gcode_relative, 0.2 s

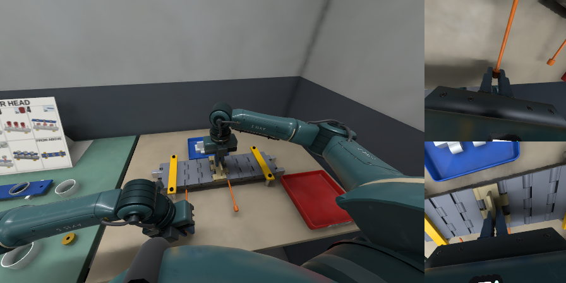R 448 -179 79, 0 0 -100, -18 -98 0, 6. L 272 -12 41, -6 -34 -94, -17 -92 34, 14. Base. Camera 109 -29 494, 72 -26 -64, -34 -94 0

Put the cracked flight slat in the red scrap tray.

T1 G91 G1 X-0.1 Y-0.3 Z4.7 A0.0 B0.0 C0.0 S0.0
T2 G91 G1 X0.0 Y0.0 Z0.0 A0.0 B0.0 C0.0 S0.0
